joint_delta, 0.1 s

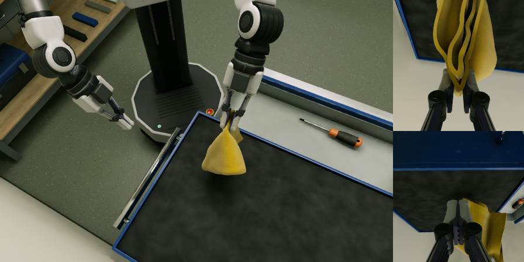R joints 142 8 95 41 -33 -86, 660 -210 1117, 37 42 -83, -74 67 0, 0. L joints 131 -14 60 40 -43 -48, 766 23 1169, 43 -40 -81, 63 78 -5, 9. Torso joints 700. Camera 1087 -117 1766, -47 9 -88, 28 96 -5

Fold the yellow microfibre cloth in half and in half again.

R500500500501500500500 L500500500501500499496
